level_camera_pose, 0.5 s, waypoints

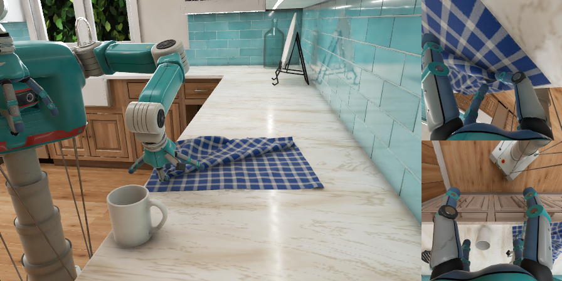R -402 168 601, 0 100 0, 81 0 58, 126, tips 0 -73 123, 72 0 123, 0 72 123, -72 0 123. L -131 374 751, 8 86 50, -2 50 -87, 21, tips 0 17 123, 95 0 109, 0 -17 123, -96 0 108. Camera 401, -1 36 93, 100 3 0
R400542400500600500581500558126t500500500i500500500m500500500r500500500 L467594438508586550498550413021t500500500i500500500m500500500r500500500

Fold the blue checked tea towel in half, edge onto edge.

L469580438506591541505541409020i501500499
